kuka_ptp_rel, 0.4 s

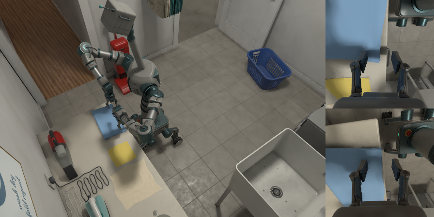R joints 137 17 -126 136 -79 50 17, 315 -61 794, -1 0 -100, -100 5 1, 55. L joints 119 51 -112 140 95 -77 -7, 325 179 794, -7 0 -100, -100 5 7, 55. Torso joints 204. Base. Camera 595 1156 2310, -32 -51 -80, -85 53 0

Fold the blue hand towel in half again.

R: PTP_REL {A1 4.08, A2 2.94, A3 4.04, A4 -0.19, A5 8.11, A6 3.73, A7 -5.04}
L: PTP_REL {A1 5.04, A2 0.61, A3 3.12, A4 -0.29, A5 7.53, A6 -2.79, A7 -1.55}
SET_torso({t1 1.0})
